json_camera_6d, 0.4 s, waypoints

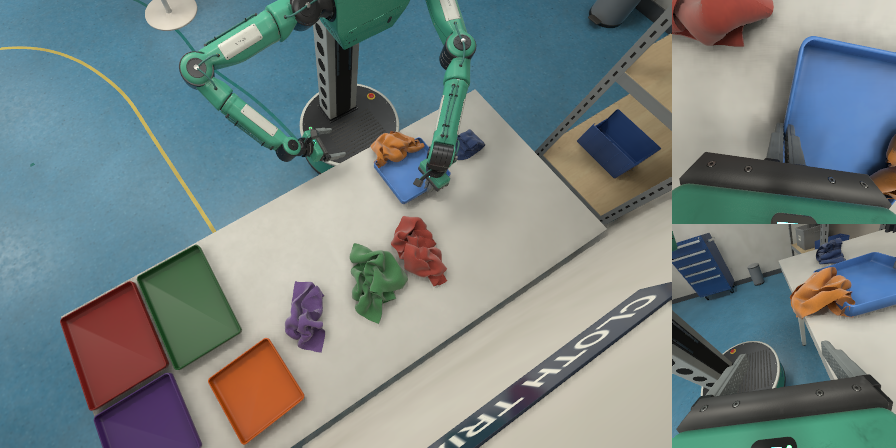R -4 -312 1385, 79 -24 57, 46 85 -27, 106. L 342 -134 1332, 5 40 91, -52 -77 37, 4. Base. Camera 2015, -1 -35 -94
{"right": {"position": [-0.004, -0.312, 1.385], "rotation": [0.413, -0.475, -0.777, 0.458, 0.846, -0.274], "gripper": 0.106}, "left": {"position": [0.342, -0.134, 1.332], "rotation": [-0.851, 0.496, -0.175, -0.524, -0.770, 0.365], "gripper": 0.004}, "base": [0.000, 0.000, 0.000]}

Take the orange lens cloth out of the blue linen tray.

{"right": {"position": [0.002, -0.327, 1.340], "rotation": [0.659, -0.367, -0.657, 0.289, 0.929, -0.230], "gripper": 0.102}, "left": {"position": [0.342, -0.132, 1.333], "rotation": [-0.851, 0.497, -0.171, -0.521, -0.760, 0.389], "gripper": 0.000}, "base": [0.000, 0.000, 0.001]}
